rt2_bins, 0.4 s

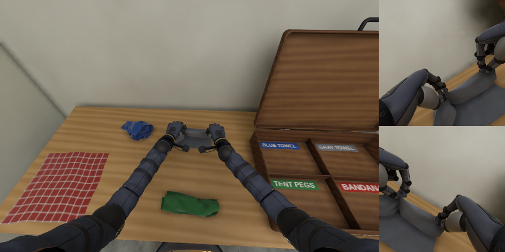R 646 -104 96, 54 19 -82, 83 1 55, 0, tips 15 41 125, 23 47 125, 7 52 126, -10 43 56, -22 42 51. L 658 34 96, 50 -28 -82, -82 16 -55, 0, tips 16 -42 123, 24 -55 125, 7 -54 125, -10 -43 56, -22 -41 51. Base. Head 0 50. Camera 127 0 770, 64 0 -77, 0 -100 0

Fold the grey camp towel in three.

0 112 129 107 127 117 128 255 128 128 128 128 128 128 128 128 128 128 128 128 128 128 128 112 129 106 127 119 128 255 128 128 128 128 128 128 128 128 128 128 128 128 128 128 128 128 128 128 128 128
